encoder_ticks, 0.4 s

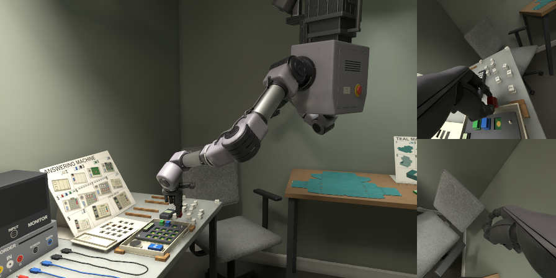R joints 34 28 98 28 -94 4, 592 -425 369, 0 0 -100, 100 0 0, 0, tips 33 78 94, 26 110 121, 5 40 64, -11 37 59, -27 36 54. L joints -16 51 90 91 -45 -59, 376 464 74, 7 -10 -99, -77 62 -12, 6, tips 15 -31 124, 22 -60 126, 5 -44 66, -12 -42 59, -27 -39 54. Torso joints 730. Base. Camera -632 1177 543, 75 -65 -14, -66 -75 -1
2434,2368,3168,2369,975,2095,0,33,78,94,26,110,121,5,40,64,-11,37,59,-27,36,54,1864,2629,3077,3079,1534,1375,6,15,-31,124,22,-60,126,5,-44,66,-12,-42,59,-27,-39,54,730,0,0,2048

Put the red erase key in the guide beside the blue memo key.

2433,2367,3169,2368,975,2095,0,33,78,94,27,110,121,5,40,64,-11,37,59,-27,36,54,1938,2611,2911,3187,1439,1174,0,15,-37,123,21,-53,124,5,-44,66,-11,-42,59,-27,-39,54,730,0,0,2048
